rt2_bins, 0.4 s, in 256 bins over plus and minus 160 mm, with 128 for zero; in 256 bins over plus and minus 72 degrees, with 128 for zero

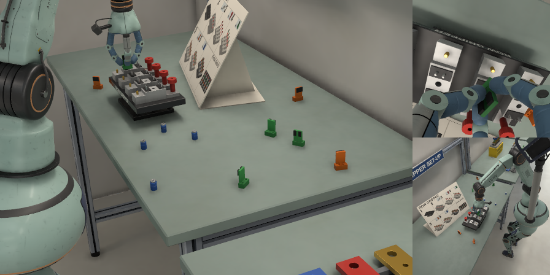R 315 367 141, -1 4 -100, 17 98 4, 10, tips 0 -3 144, 17 9 146, -15 7 144. Base. Camera -128 -1337 724, 33 84 -43, 92 -39 -6

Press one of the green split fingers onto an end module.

0 144 156 130 128 134 71 255 128 128 128 128 128 128 128 128 128 128 128 128
